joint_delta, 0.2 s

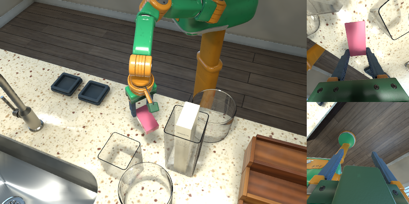R joints -5 147 36 77 -33 115 -157, 274 -233 408, 0 0 -100, 0 -100 0, 80. L joints 114 1 117 72 64 82 34, 391 332 155, 2 -17 -99, 99 13 0, 44. Torso joints 901. Camera 506 791 788, -20 -59 -79, -92 38 -5

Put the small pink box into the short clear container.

R501500500500500500500500 L503525490471518520587490
